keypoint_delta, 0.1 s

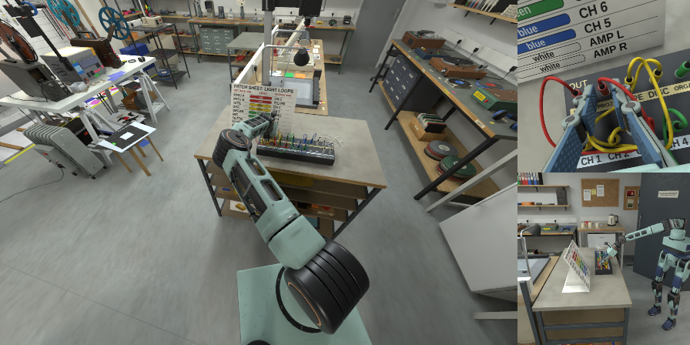R 67 654 852, 13 76 64, 98 0 -21, 22. Base. Camera 1594, 0 76 65, 100 0 0

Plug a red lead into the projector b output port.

R497482486 B500500500
